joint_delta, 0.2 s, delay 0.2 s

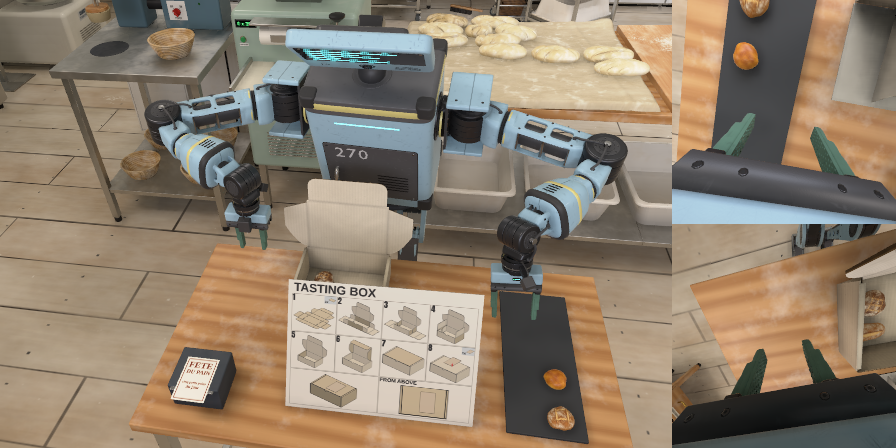R joints 111 64 -103 132 -98 80 -117, 353 -267 132, 0 0 -100, -9 100 0, 50. L joints 95 79 -89 119 67 -74 -133, 428 421 115, 22 11 -97, 7 -99 -10, 78. Torso joints 461. Base. Camera 1398 291 1164, -73 -23 -64, -26 96 -4

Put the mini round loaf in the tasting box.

R503501502502502502501501 L537418475262530570352506 T499 B500500500
